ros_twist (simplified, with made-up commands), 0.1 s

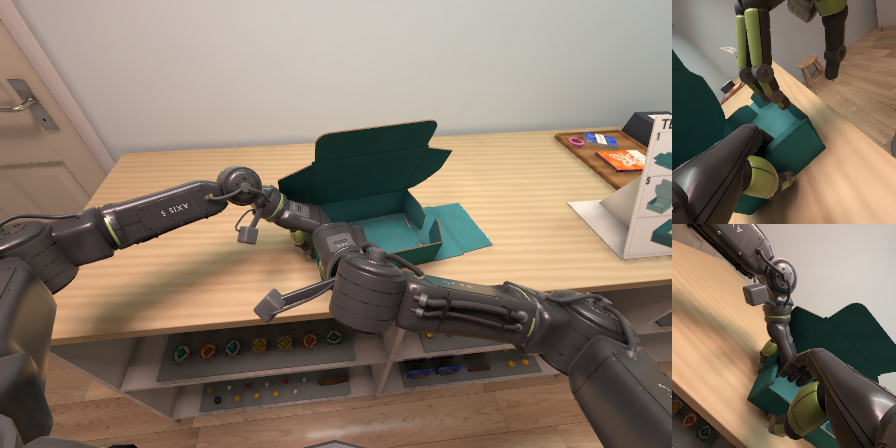R 399 87 962, 28 4 -96, 86 44 27, 56, tips 15 12 125, 21 83 126, 4 83 126, -12 83 122, -28 82 110. L 487 138 877, 1 -12 -99, -29 95 -12, 4, tips 15 -38 124, 22 -59 126, 4 -57 125, -12 -54 122, -27 -54 109. Base. Head 12 46. Camera 102 18 1383, 68 14 -72, 20 -98 0

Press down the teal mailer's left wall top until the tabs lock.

right_twist: {linear: {x: 0.043, y: 0.023, z: -0.022}, angular: {x: -0.02, y: 0.01, z: -0.02}}
right_gripper: {position: 0.038}
right_thumb: {thumb_x: 0.000, thumb_y: 0.025, thumb_z: 0.001}
right_index: {index_x: 0.000, index_y: -0.044, index_z: 0.000}
right_middle: {middle_x: 0.000, middle_y: -0.043, middle_z: 0.000}
right_ring: {ring_x: 0.000, ring_y: -0.039, ring_z: 0.000}
right_little: {little_x: 0.000, little_y: -0.032, little_z: -0.001}
left_twist: {linear: {x: 0.000, y: 0.000, z: 0.000}, angular: {x: 0.00, y: 0.00, z: 0.00}}
left_gripper: {position: 0.000}
left_thumb: {thumb_x: 0.000, thumb_y: 0.000, thumb_z: 0.000}
left_index: {index_x: 0.000, index_y: 0.000, index_z: 0.000}
left_middle: {middle_x: 0.000, middle_y: 0.000, middle_z: 0.000}
left_ring: {ring_x: 0.000, ring_y: 0.000, ring_z: 0.000}
left_little: {little_x: 0.000, little_y: 0.000, little_z: 0.000}
cmd_vel: {linear: {x: 0.000, y: 0.000}, angular: {z: 0.00}}
head: {pan: 0.00, tilt: 0.00}
